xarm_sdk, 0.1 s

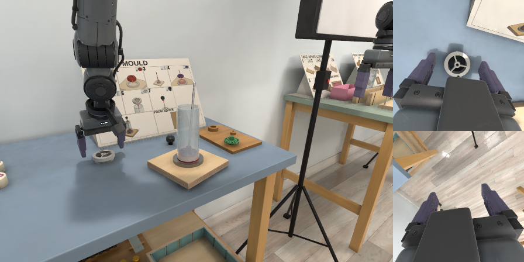R 238 -196 189, 0 0 -100, 0 -100 0, 94. L 311 611 40, 34 15 -93, 41 -91 0, 94. Base. Camera -340 463 320, 92 -18 -35, -19 -98 1
right.set_servo_cartesian([238.4, -195.7, 189.5, 180.0, 0.0, 0.0])
right.set_gripper_position(850)
left.set_servo_cartesian([311.1, 611.3, 39.5, 179.9, -21.6, 24.2])
left.set_gripper_position(850)
base.move(0.0, 0.0, 0.0)

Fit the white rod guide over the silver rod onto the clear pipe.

right.set_servo_cartesian([238.5, -195.7, 189.5, 180.0, 0.0, 0.0])
left.set_servo_cartesian([311.1, 611.3, 27.5, 180.0, -21.7, 24.2])
base.move(-0.2, -0.1, 0.0)
